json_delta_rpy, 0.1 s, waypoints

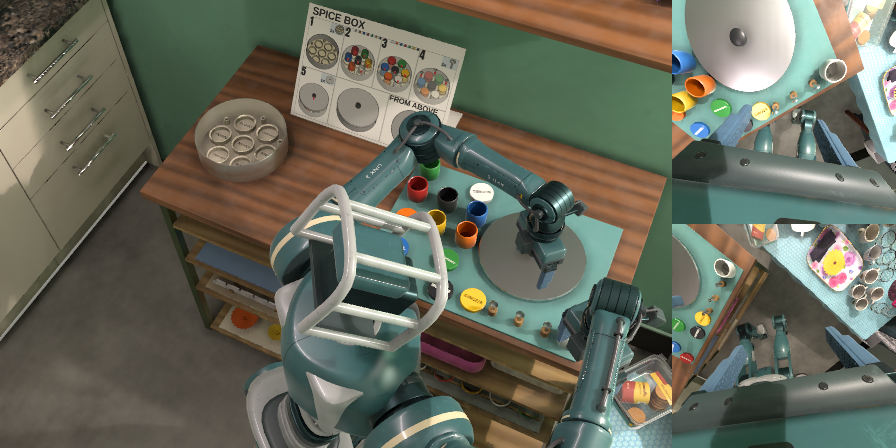R 351 -225 1132, 0 0 -100, 0 -100 0, 110. L 447 43 999, -1 1 -100, -13 -99 -1, 86. Base. Camera -215 -590 2348, 21 54 -81, 91 -41 -4

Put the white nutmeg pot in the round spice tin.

{"right": {"position": {"x": 0.1, "y": -0.1, "z": 0.0}, "rotation": {"roll": 0.1, "pitch": 0.0, "yaw": 0.0}}, "left": {"position": {"x": 34.6, "y": -64.4, "z": -50.3}, "rotation": {"roll": -0.2, "pitch": -0.5, "yaw": -4.7}, "grip": 0.71}, "base": {"forward": 0.1, "left": -0.1, "turn_left": 0.0}}
